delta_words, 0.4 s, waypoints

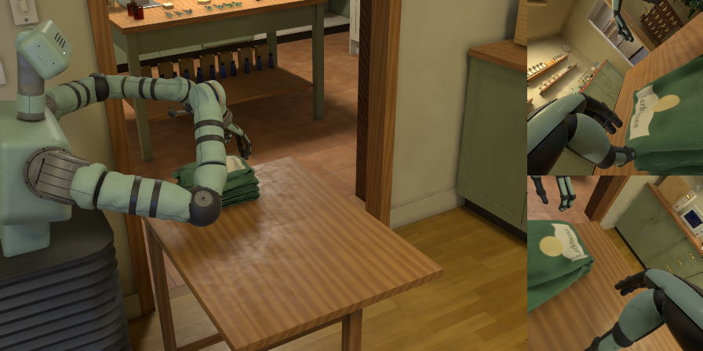R -123 697 1482, -16 98 -8, 76 17 63, 81, tips 13 -10 103, 18 89 104, 3 90 105. L -170 766 1750, 25 95 -20, -79 32 52, 30, tips 13 -18 105, 18 -60 105, 3 -60 105. Base. Camera 903, -2 45 89, 100 5 0

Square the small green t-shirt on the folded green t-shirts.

R left 23 up 15 near 17 tipnear 1 ccw 2 tipleft 2t500501500i500500500m500499500 L right 16 down 24 near 1 tipnear 3 cw 9 tipright 6 close 1t500500499i500500500m500500501 B500500500
